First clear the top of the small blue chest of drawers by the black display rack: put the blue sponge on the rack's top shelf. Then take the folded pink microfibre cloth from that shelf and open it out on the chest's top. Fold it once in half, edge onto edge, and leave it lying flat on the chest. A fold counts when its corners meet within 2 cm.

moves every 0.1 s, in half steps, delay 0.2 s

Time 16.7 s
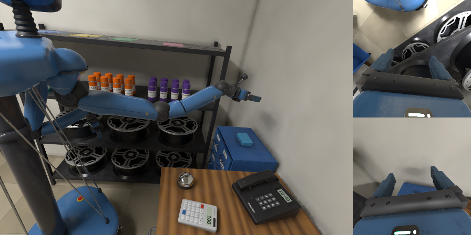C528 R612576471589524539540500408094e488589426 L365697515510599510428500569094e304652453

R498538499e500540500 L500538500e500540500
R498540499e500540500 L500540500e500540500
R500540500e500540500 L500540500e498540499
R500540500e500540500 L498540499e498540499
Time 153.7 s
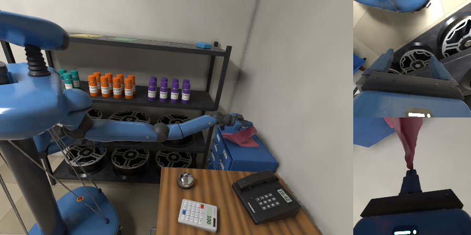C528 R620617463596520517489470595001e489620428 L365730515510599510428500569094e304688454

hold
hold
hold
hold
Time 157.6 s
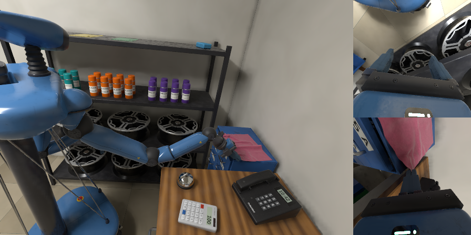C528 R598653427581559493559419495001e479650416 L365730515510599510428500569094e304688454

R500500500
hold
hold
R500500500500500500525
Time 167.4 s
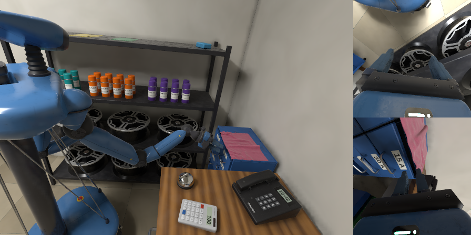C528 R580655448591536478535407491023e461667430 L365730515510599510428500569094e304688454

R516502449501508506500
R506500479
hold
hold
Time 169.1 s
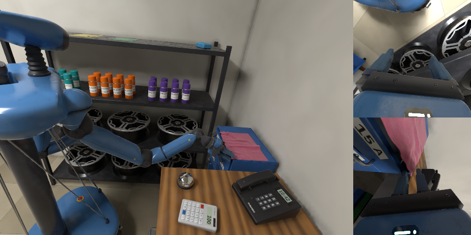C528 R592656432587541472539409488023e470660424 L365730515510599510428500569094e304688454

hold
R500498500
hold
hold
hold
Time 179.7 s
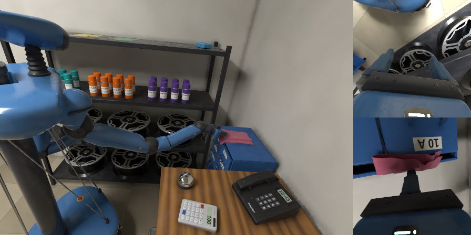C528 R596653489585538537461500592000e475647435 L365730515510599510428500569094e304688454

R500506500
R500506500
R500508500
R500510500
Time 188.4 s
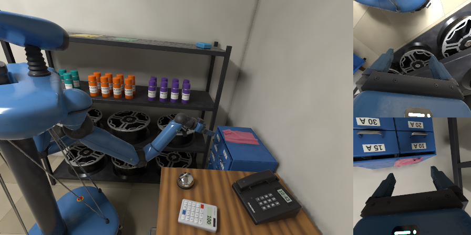C528 R563639477582544536460500592094e461667429 L365730515510599510428500569094e304688454

done
